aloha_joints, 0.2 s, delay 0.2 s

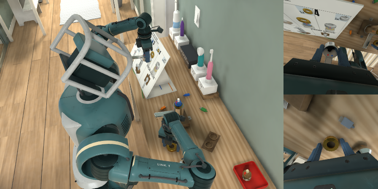R joints 78 18 -103 113 -107 80 -136, 321 -10 12, 0 0 -100, 80 -59 0, 60. L joints -20 88 48 126 106 -115 41, 288 388 263, -1 0 -100, 6 -100 0, 44. Torso joints 432. Base. Camera 163 -657 1062, 5 70 -71, 98 -16 -9
[-0.345, 1.527, 0.842, 2.199, 1.845, -1.999, 0.719, 0.40, 1.360, 0.306, -1.793, 1.968, -1.870, 1.391, -2.365, 0.54, 0.432, 0.000, 0.000, 0.000]

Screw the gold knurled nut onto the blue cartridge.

[-0.345, 1.528, 0.842, 2.198, 1.846, -1.999, 0.720, 0.31, 1.360, 0.307, -1.793, 1.968, -1.871, 1.391, -2.365, 0.18, 0.432, 0.000, 0.000, 0.000]
